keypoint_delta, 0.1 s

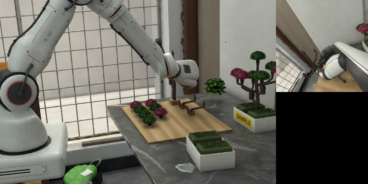R 144 395 1633, -23 47 85, 97 0 26, 30, tips 22 41 177, 34 92 178, 9 92 178, -14 57 94, -30 55 85. Base. Camera 544, -1 27 96, 100 6 0

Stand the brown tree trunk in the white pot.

R499501502504501501496501499t500500500i500500500m499500500r500500500l501500500 B500500500
